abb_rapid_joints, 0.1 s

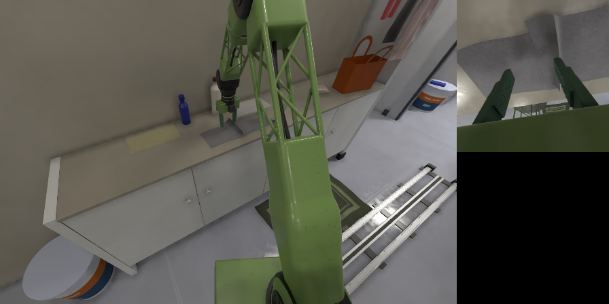R joints -11 37 104 -1 38 -16, 821 150 48, 0 -1 -100, 48 -88 1, 66. Torso joints 569. Base. Camera 20 191 647, 70 -4 -72, -5 -100 0
MoveAbsJ [-11.3,37.5,104.5,-0.9,38.2,-16.4], vmax, fine, tool0;
g_MoveTo 66.2;
Set_torso [569.0];
Set_base [0.0,0.0,0.0];

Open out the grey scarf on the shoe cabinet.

MoveAbsJ [-8.8,37.9,102.8,-1.1,39.6,-18.7], vmax, fine, tool0;
Set_base [-0.1,0.1,0.0];
